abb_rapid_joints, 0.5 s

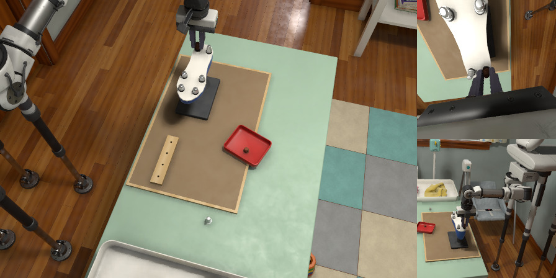R joints -76 111 90 85 68 92 -95, 715 293 184, 0 0 -100, -100 6 0, 14. Torso joints 554. Camera 865 -550 1051, -7 51 -86, 99 14 0
MoveAbsJ [-76.1,111.4,90.3,84.9,68.5,91.7,-95.3], vmax, fine, tool0;
g_MoveTo 14.1;
Set_torso [553.8];

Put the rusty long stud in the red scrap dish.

MoveAbsJ [-76.1,112.8,91.4,84.5,66.9,90.8,-139.1], vmax, fine, tool0;
g_MoveTo 0.0;
